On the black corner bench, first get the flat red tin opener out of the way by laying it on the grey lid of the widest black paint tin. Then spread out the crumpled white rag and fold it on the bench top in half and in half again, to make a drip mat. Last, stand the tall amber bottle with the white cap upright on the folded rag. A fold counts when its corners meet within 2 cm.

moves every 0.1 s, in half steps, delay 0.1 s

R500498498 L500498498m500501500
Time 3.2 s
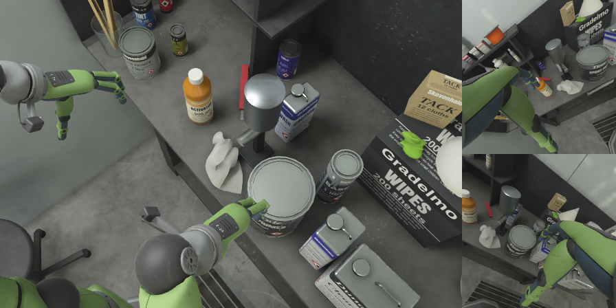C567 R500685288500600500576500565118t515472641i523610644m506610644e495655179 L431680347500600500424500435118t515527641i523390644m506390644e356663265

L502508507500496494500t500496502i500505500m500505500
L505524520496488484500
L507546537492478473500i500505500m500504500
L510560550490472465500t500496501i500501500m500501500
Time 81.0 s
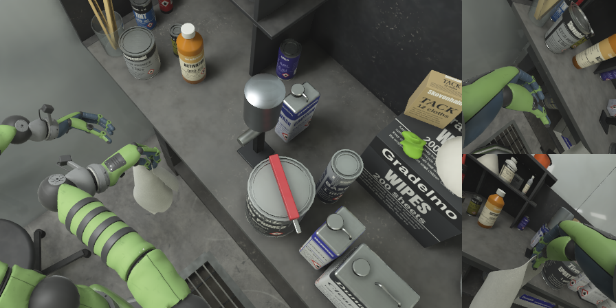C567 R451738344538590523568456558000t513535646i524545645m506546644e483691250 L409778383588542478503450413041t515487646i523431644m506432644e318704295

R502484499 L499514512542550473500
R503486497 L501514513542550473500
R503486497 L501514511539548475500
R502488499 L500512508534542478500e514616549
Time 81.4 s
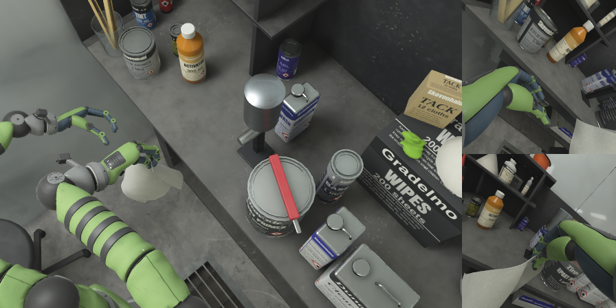C567 R451736344538590523568456558000t513535646i524545645m506546644e483690249 L409781385584535460466478409041t515487646i523431644m506432644e308738301

R502490499 L500508506527534482500e520570544
R501494496 L501504504517520490500e516532533
L500500500507510496500
hold
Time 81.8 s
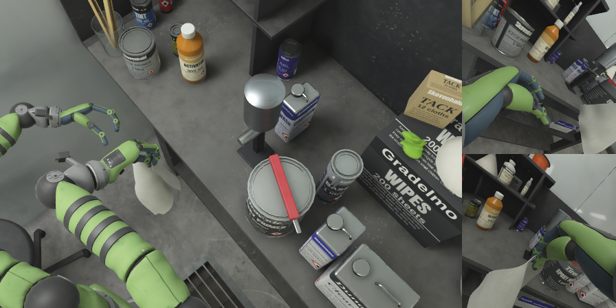C567 R451734344538590523568456558000t513535646i524545645m506546644e483690249 L408783386578534447444500417041t515487646i523431644m506432644e311755309

hold
hold
hold
hold
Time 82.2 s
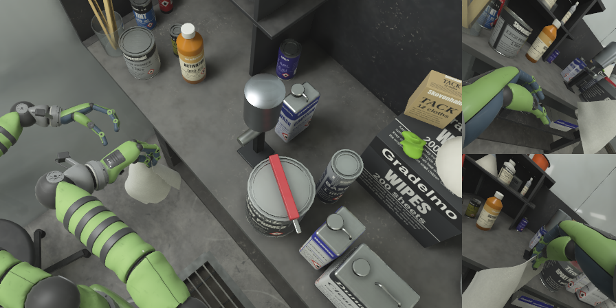C567 R451734344538590523568456558000t513535646i524545645m506546644e483690249 L408783386577534447443501418041t515487646i523431644m506432644e311755309

L502498499
hold
hold
hold
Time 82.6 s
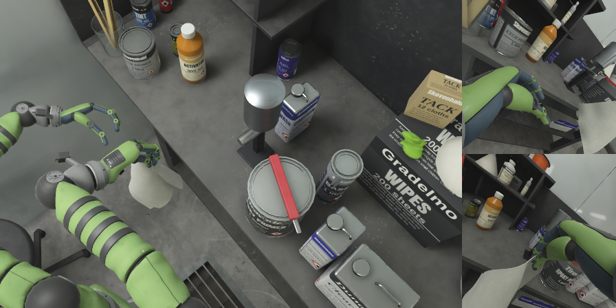C567 R451734344538590523568456558000t513535646i524545645m506546644e483690249 L408783386577534447443500418041t515487646i523431644m506432644e311755309

hold
hold
hold
hold
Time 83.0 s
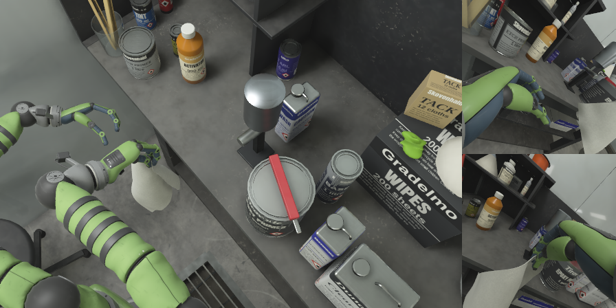C567 R451734344538590523568456558000t513535646i524545645m506546644e483690249 L408783386577534447443500418041t515487646i523431644m506432644e311755309

hold
hold
hold
hold
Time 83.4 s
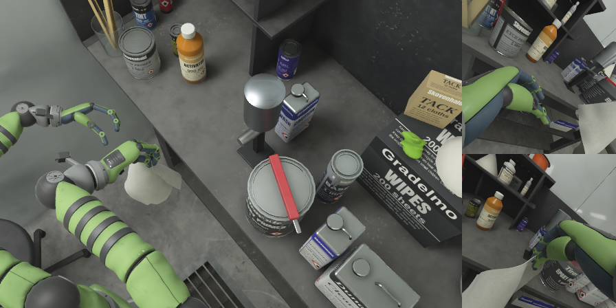C567 R451734344538590523568456558000t513535646i524545645m506546644e483690249 L408783386577534447443500418041t515487646i523431644m506432644e311755309

hold
hold
hold
hold
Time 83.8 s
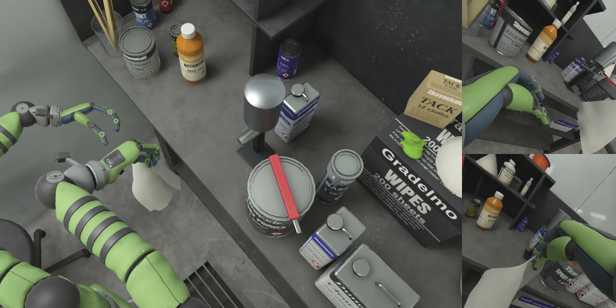C567 R451734344538590523568456558000t513535646i524545645m506546644e483690249 L408783386577534447443500418041t515487646i523431644m506432644e311755309

hold
hold
hold
hold
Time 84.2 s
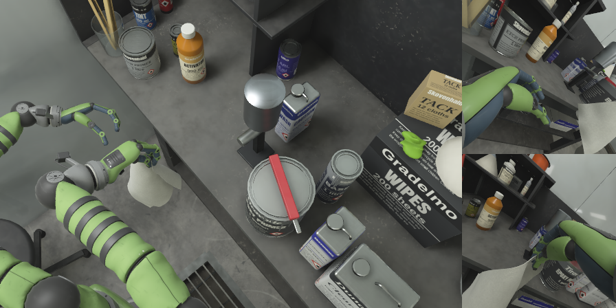C567 R451734344538590523568456558000t513535646i524545645m506546644e483690249 L408783386577534447443500418041t515487646i523431644m506432644e311755309

hold
hold
hold
hold
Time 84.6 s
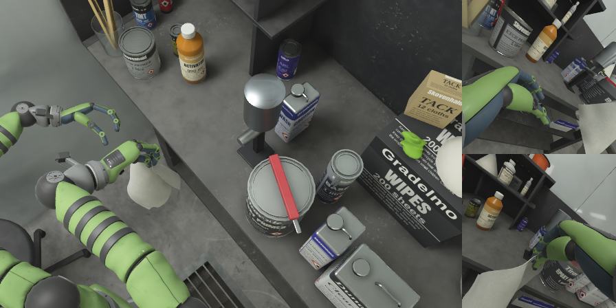C567 R451734344538590523568456558000t513535646i524545645m506546644e483690249 L408783386577534447443500418041t515487646i523431644m506432644e311755309

hold
hold
hold
hold
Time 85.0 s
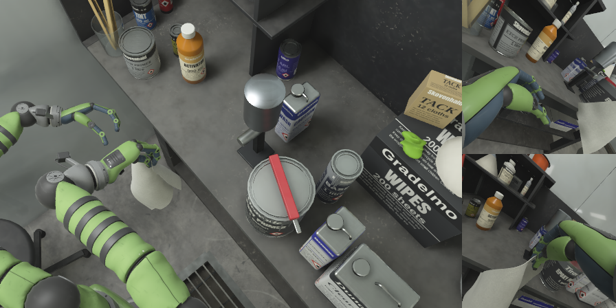C567 R451734344538590523568456558000t513535646i524545645m506546644e483690249 L408783386577534447443500418041t515487646i523431644m506432644e311755309

hold
hold
hold
hold
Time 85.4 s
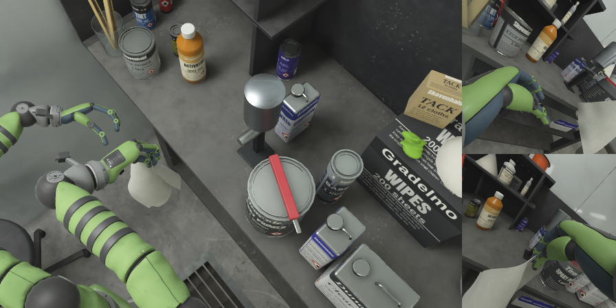C567 R451734344538590523568456558000t513535646i524545645m506546644e483690249 L408783386577534447443500418041t515487646i523431644m506432644e311755309

hold
hold
hold
hold
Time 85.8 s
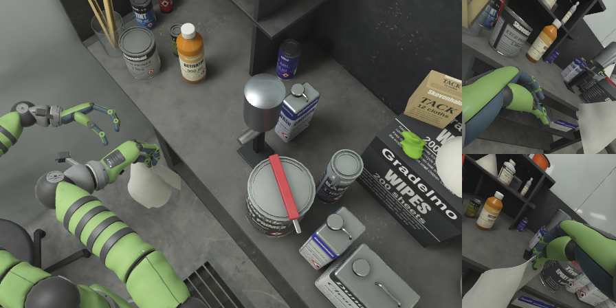C567 R451734344538590523568456558000t513535646i524545645m506546644e483690249 L408783386577534447443500418041t515487646i523431644m506432644e311755309

hold
hold
hold
hold
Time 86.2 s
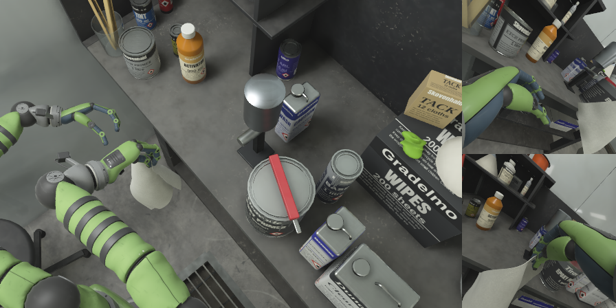C567 R451734344538590523568456558000t513535646i524545645m506546644e483690249 L408783386577534447443500418041t515487646i523431644m506432644e311755309

hold
hold
hold
hold
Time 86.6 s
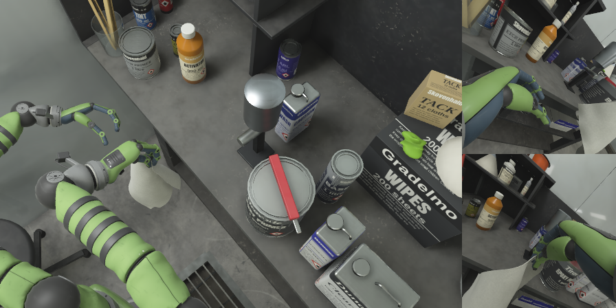C567 R451734344538590523568456558000t513535646i524545645m506546644e483690249 L408783386577534447443500418041t515487646i523431644m506432644e311755309

hold
hold
hold
hold
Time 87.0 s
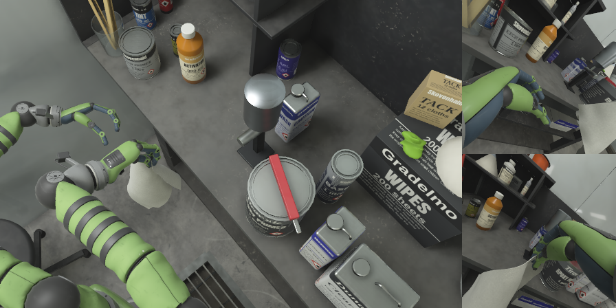C567 R451734344538590523568456558000t513535646i524545645m506546644e483690249 L408783386577534447443500418041t515487646i523431644m506432644e311755309

hold
hold
hold
hold
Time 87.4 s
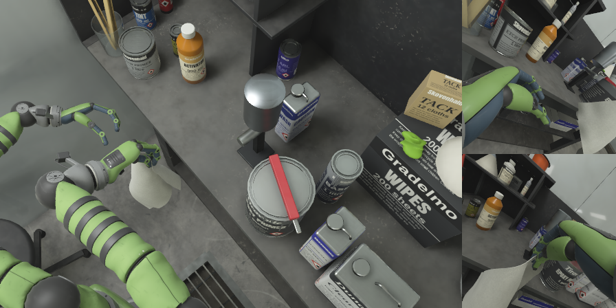C567 R451734344538590523568456558000t513535646i524545645m506546644e483690249 L408783386577534447443500418041t515487646i523431644m506432644e311755309

hold
R502484499500488500500 L508478494502504500500
R506466501500476500500 L515458489501508502500
R512446503502462500500e555470470 L522434485503512503500
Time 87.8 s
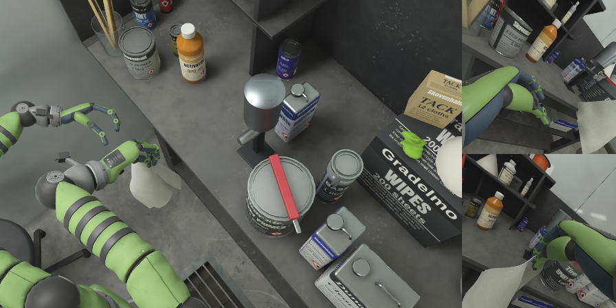C567 R451733345537590524566456562000t513535646i524545645m506546644e485688247 L409781386577535446442501418041t515487646i523431644m506432644e312753310

R511436505502454500500e566470465 L527424482503516503500
R516434510502450500500e573474463 L530416481505518503500
R517438513500448500500e571482462 L530418479503518505500
R519448515500448500500e573490465 L528424480503514505500
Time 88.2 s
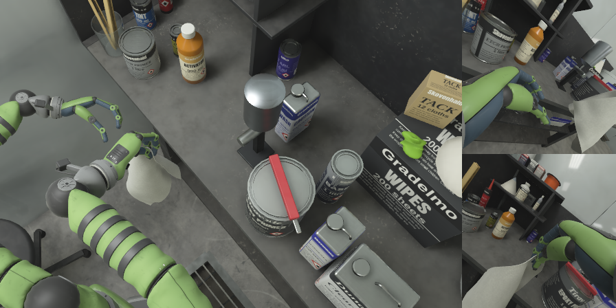C567 R453723347530590533548456576000t513535645i524545645m506546644e495684241 L413770383571537440435501424041t515487646i523431644m506432644e314746313

R517458513502448500500e574500469 L526436480503512503500
R517466513501448502500 L523444481504512501500
R517472513500446502500 L521450483502510500500
R519476515500446502500 L521450483501510502500
